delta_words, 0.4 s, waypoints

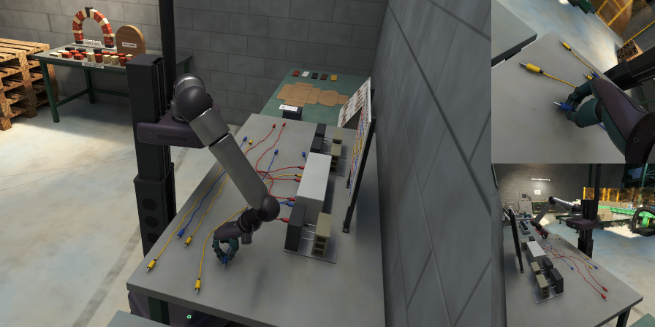R -23 827 826, 0 100 0, -96 0 29, 7, tips 14 33 125, 25 56 126, 7 55 125, -9 40 60, -21 40 54. Base. Camera 855, 3 51 86, 100 -5 0

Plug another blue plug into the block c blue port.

R right 8 up 38 away 16 ccw 13 close 7t503520493i497490496m498493497r500501497l500500498 B500500500
